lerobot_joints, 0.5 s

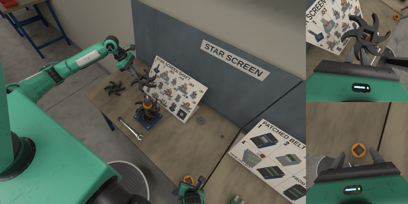R joints -45 57 -2 127 -156 41 27, 328 -380 66, 49 13 -86, 25 -97 -1, 80. L joints 45 41 -39 104 -100 82 -30, 602 165 318, 15 -57 -80, -97 -26 0, 20. Torso joints 778. Base. Camera 147 -255 956, 46 30 -83, 57 -82 2
{"right_j1.pos": -44.6, "right_j2.pos": 56.7, "right_j3.pos": -1.6, "right_j4.pos": 126.7, "right_j5.pos": -156.2, "right_j6.pos": 41.2, "right_j7.pos": 26.7, "right_grip.pos": 73, "left_j1.pos": 45.4, "left_j2.pos": 41.1, "left_j3.pos": -38.7, "left_j4.pos": 104.5, "left_j5.pos": -100.0, "left_j6.pos": 81.6, "left_j7.pos": -30.2, "left_grip.pos": 18, "t1.pos": 777.7, "forward.pos": 0.0, "left.pos": 0.0, "turn_left.pos": 0.0}

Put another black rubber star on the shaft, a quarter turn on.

{"right_j1.pos": -44.6, "right_j2.pos": 56.6, "right_j3.pos": -1.6, "right_j4.pos": 126.8, "right_j5.pos": -156.3, "right_j6.pos": 41.2, "right_j7.pos": 26.7, "right_grip.pos": 73, "left_j1.pos": 47.0, "left_j2.pos": 36.0, "left_j3.pos": -42.9, "left_j4.pos": 103.7, "left_j5.pos": -97.0, "left_j6.pos": 84.3, "left_j7.pos": -38.8, "left_grip.pos": 0, "t1.pos": 777.8, "forward.pos": -0.2, "left.pos": 0.0, "turn_left.pos": 0.0}
